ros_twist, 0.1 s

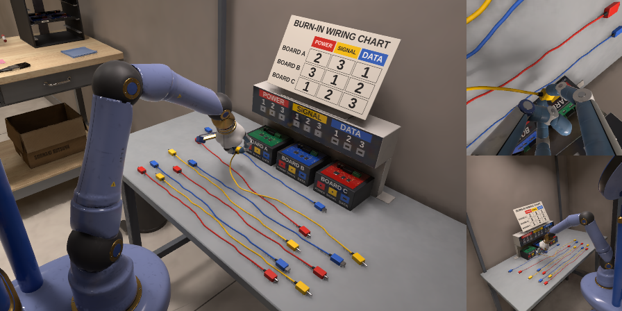R 603 137 931, 50 21 -84, 77 34 54, 22, tips 0 28 100, 14 4 144, -14 4 144. Base. Camera -133 -618 1569, 59 61 -53, 73 -68 3

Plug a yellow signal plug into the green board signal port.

twist: {linear: {x: 0.055, y: 0.001, z: -0.050}, angular: {x: 0.02, y: -0.04, z: -0.70}}
gripper: {position: 0.008}
thumb: {thumb_x: 0.000, thumb_y: 0.000, thumb_z: 0.000}
index: {index_x: 0.000, index_y: 0.000, index_z: 0.000}
middle: {middle_x: 0.000, middle_y: 0.000, middle_z: 0.000}
cmd_vel: {linear: {x: 0.000, y: 0.000}, angular: {z: 0.00}}
